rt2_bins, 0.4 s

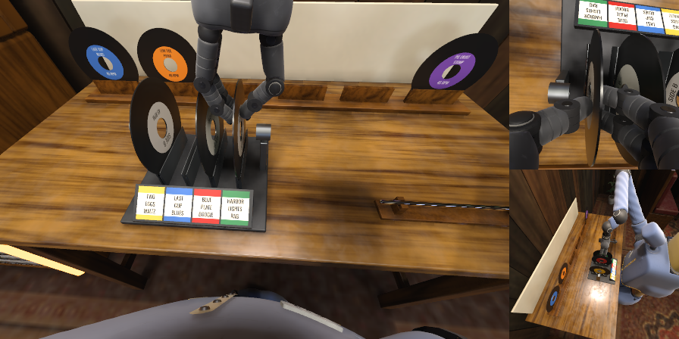R 406 75 937, -1 10 -99, -11 99 10, 1, tips 0 -13 175, 15 11 177, -15 10 177. Base. Head 8 50. Camera 130 8 1116, 64 9 -77, 14 -99 0

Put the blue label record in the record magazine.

0 128 128 128 128 128 128 243 128 125 129 128 130 128 128 131 128 128 128 128 128 128
